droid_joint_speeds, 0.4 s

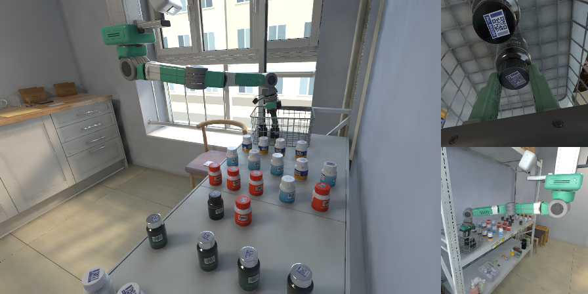R joints 5 83 -93 50 79 -73 38, 663 237 85, 20 4 -98, -17 99 1, 34. Torso joints 157. Base. Camera 925 -872 457, -43 81 -40, 89 45 -6

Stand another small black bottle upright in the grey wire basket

[0.00, 0.00, 0.00, 0.00, 0.00, 0.00, 0.00, 0.39, 0.000, 0.000, 0.000, 0.000]
